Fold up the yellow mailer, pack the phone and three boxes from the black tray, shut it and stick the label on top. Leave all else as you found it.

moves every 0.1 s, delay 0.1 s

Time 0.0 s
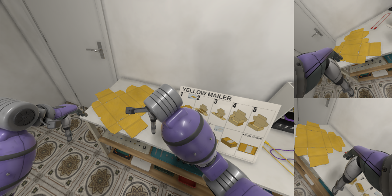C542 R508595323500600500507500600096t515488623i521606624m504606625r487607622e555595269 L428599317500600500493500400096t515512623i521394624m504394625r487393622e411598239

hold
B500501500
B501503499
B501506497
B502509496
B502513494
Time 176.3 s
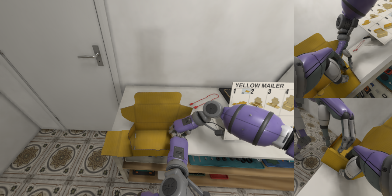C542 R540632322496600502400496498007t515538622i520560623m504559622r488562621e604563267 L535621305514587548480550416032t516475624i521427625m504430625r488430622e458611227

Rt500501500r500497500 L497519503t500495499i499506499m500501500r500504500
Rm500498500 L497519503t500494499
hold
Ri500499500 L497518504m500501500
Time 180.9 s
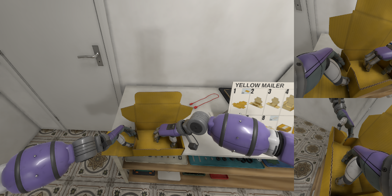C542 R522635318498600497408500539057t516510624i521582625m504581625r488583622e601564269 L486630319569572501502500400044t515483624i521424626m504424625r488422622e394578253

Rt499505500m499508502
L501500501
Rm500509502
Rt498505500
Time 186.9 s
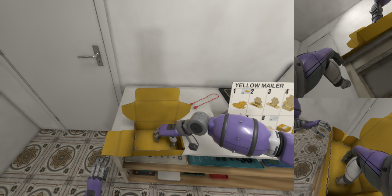C542 R522635318498600498408499539056t515512625i521583626m504583625r488583622e601564269 L450655300511526596497597474062t515492624i521415625m504415625r488414622e422604220

L499496508
hold
hold
Rt500498500
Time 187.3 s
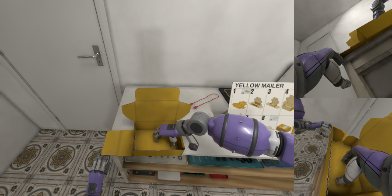C542 R522635318498600498408499539056t515511624i521583626m504583625r488583622e601564269 L450654304511526596497597474062t515492624i521415625m504415625r488414622e421604221

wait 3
Rm500512502 Le496499503
Rt500497500 Le494498507
L500495502
L500485502499500500500
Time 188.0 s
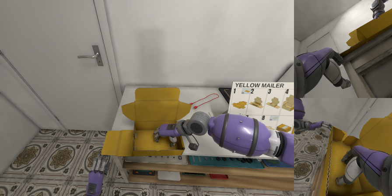C542 R522635318498600498408499539056t515511624i521583626m504583625r488583622e601564268 L450654303511526596497597474062t515492624i521415625m504415625r488414622e420604222

L501478501498499500500
L502474502498499501500
Rm499512502 L504473504497499501500
L507472504495498500500
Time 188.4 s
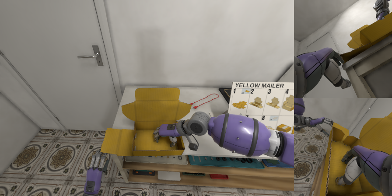C542 R522635318498600498408499539057t515511624i521583626m504583625r488583622e601564268 L451644304510529595497596471062t515492624i521415625m504415625r488414622e410598217

L510471502493497500500
L512470500492497501500
L514472499491496501500
L517472499490495500500e501495479
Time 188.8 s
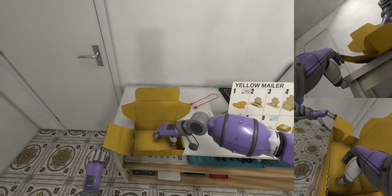C542 R522635318498600498408499539057t515511624i521583626m504583625r488583622e601564268 L455632304505539592498592461061t515492624i521415625m504415625r488414622e405593210

L520474499490495500500e509501479
L522476500491495500500
L525478499491495500500
Rt500497501 L526482499492495500500
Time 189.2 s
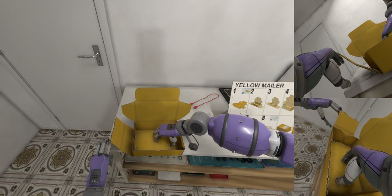C542 R522635318498600498408499539057t515511624i521583626m504583625r488583622e601564268 L463621303498553585502585447061t515492624i521415625m504415625r488414622e411594202

L527486499493496500500i500499500
L526490499494497500500
L526493500495498500500
L526495500495500500500
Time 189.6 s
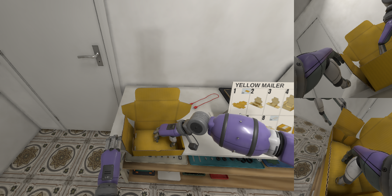C542 R522635318498600498408499539057t515511625i521583626m504584625r488583622e601564269 L474616302494561579505579439062t515492624i521415625m504415625r488414622e424600198

Rt500502500i500497500m500502501 L525498501494503500500
Rt501510499i500494500m500497500 L523501503493507500500
Rt501517498i499491499m500494499 L519504505492512500500
Rt501515498i500494499 L514507506491518500500
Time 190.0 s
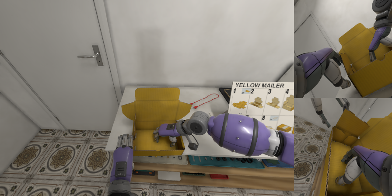C542 R522635318499600498408500539055t515511625i521579626m504584625r488583622e601564269 L485615302499568573501573432062t515492624i520415625m504415625r488414622e429602200

Rt500512499i500499500m500496500 L509507505492517500500
Rt500507500i500503501 L505504503
Rt500504500i500505501m500500501
Rt500502500m500501501 Li502500500
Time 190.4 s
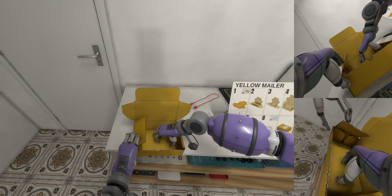C542 R522635318499600497408500539048t515514624i521574625m504580624r488583622e601564269 L489617303511574566488567427062t515492624i520414625m504415625r488414622e423602205

Rt500501500i500506500 Li502501500
Rt500499500i500507500m500502501 L500502502498503501500
R501511498 L500503504496508502500
R501512499 L501503506494511502500
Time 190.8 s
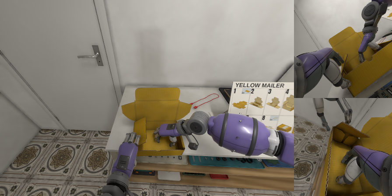C542 R522635318499600497408500539050t515514624i521578625m504580624r488583622e601564269 L489618304513575565485566426062t515492624i521414625m504415625r488414622e419601208

R502513499t500499500 L501503506493512502500i501501501
L501504506493512502500
L501504507493511503500
Ri500504501 L501504507492510504500i501501500e477486538
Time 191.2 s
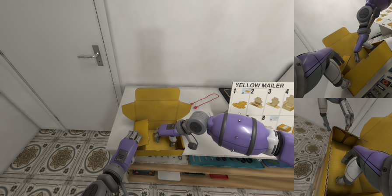C542 R522635318499600497408500539051t515512624i521578625m504579624r488583622e601564269 L490619305521581555470558424062t515492624i522415626m504415625r488414622e409597220

L502504506490510506500i500501500e480485541
L503505506488510507500
R502514498 L503506507488510508500i500501499
L503507506488510510500t499498500
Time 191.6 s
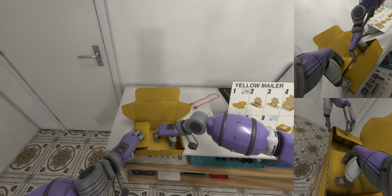C542 R522635318498600497408499539051t515513624i521578625m504579624r488583622e601565269 L491621307520590539455544422063t516493624i522415626m504415625r488414622e402592237

L503507505488509510500
L503508505489509510500i499499500
L503509504490509510500t498497500
L502509503490509510500
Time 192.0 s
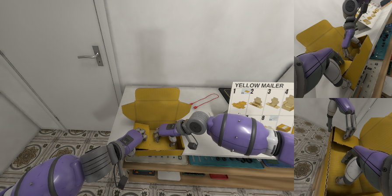C542 R522635318498600497408499539051t515512624i521578625m504579624r488583622e601565269 L491623307511597522439524424063t517493624i521416625m504414625r488414621e402588251

L501509503491510509500t497496500
L499509502491511508500
L495509500492512506500t496496499r500503500
L493508500493513504500
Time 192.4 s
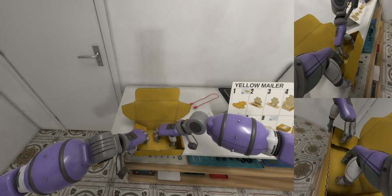C542 R522635318498600497408499539051t515512624i521578625m504579624r488583622e601565269 L491626307500600509426506433062t516492625i521415625m504415625r488412621e403584259

L493506502494514502500
L494504506496515501500t498500500r500504501
L495503509497515499500t501502500
L495502512498515498500t502503501
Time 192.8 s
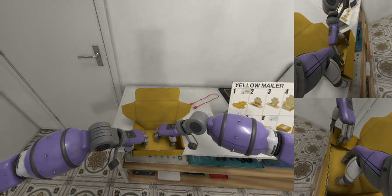C542 R522635318498600497408499539051t515512624i521578625m504579624r488583622e601565269 L488628307499600503413500451059t513489624i521415625m504415625r488414622e400578264

L496502513498515498500r499502500
L497502515499515499500
L499502518500514499500
L501501519501514499500
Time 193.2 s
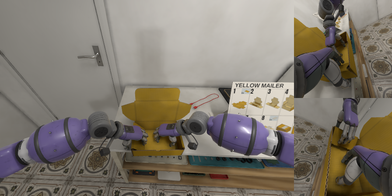C542 R522635318498600497408499539051t515512624i521578625m504579624r488583622e601565269 L487628312502600501404502472062t515492625i521415625m504415625r488415622e401575269

L502501519501514500500
L502502518502513500500
L502502518502513500500
L501501514501511500500r500499500
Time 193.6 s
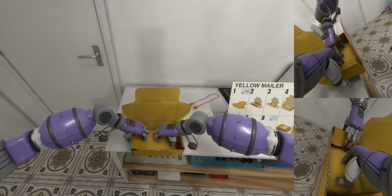C542 R522635318498600497408499539051t516512624i521578625m504579624r488583622e601565269 L488628320503600503400503492062t515492625i521415625m504414625r487416622e406574275

L501501508r500498500
hold
hold
L498503501t500498500m500503500r500503500
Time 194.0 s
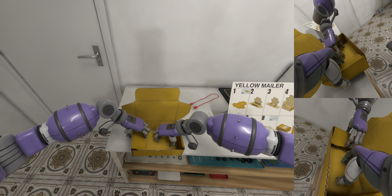C542 R522635318498600497408499539051t516512624i521578625m504579624r488583622e601565269 L488628322503600504400503499062t515492625i521415625m504415625r487415622e407574276

L496505501t500496500m500505500r500505500
L494506501499500500500t500496500m499500500
L494505501499501500500t500496500m500499500r500505500
R503514498 L495505501t500496500r500505500
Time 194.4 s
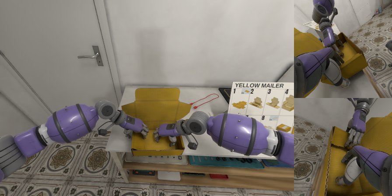C542 R522635318498600497408499539051t516512624i521578625m504579624r488583622e601565269 L486630322503600503400503500058t515488625i521414625m504415625r487419622e407574275

L495505501t500496500r501500500
L495505501499500500500t500496500
L495505501t500496500
L495505501t500496500
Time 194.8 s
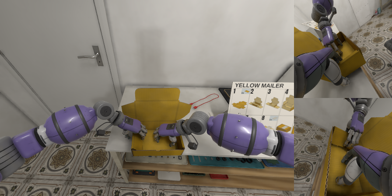C542 R522635318498600497408499539051t516512624i521578625m504579624r488583622e601565269 L484632322504600502400504500054t515483625i521415625m504414625r488418622e406575274

L495505500t500496500
L497504500499501500500t500497500
Lt500497500
Lt500497500r500501500
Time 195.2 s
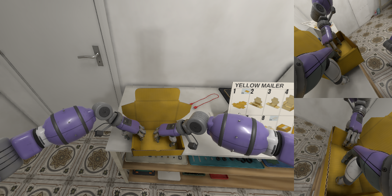C542 R522635318498600497408499539051t516512624i521578625m504579624r488583622e601565269 L483633322504600502400504501050t515479625i521415625m504415625r488418622e406575274

Lt500497500
Lt500497500
Lt500497500
Lt500497500
Lt500497500
